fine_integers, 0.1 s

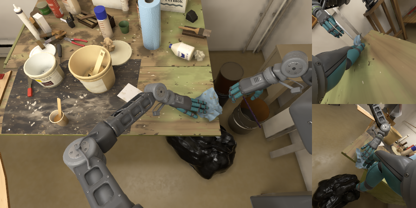R 473 -176 890, 0 -5 -100, 9 99 -5, 65, tips 15 7 124, 21 86 125, 4 87 125, -13 88 122. L 504 61 770, 7 -17 -98, 22 96 -15, 31, tips 56 -104 74, 26 -145 95, 4 -156 99, -18 -147 96. Base. Camera 145 215 1587, 46 -3 -89, -13 -99 -4
47274,-17596,89016,-1413,-31371,851,6465,1506,716,12428,2102,8637,12494,429,8726,12515,-1260,8779,12176,50352,6057,76971,3291,30290,-2415,3144,5592,-10380,7444,2634,-14479,9532,394,-15569,9909,-1828,-14679,9557,0,0,0

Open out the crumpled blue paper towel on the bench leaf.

47273,-17475,89118,-1413,-31372,1045,6404,1521,722,12430,2106,8621,12495,427,8788,12514,-1240,8784,12176,49002,4415,76364,1060,30351,-1826,1505,5594,-10381,7448,2634,-13902,10162,352,-14636,10850,-1831,-14703,9560,-5,8,-1
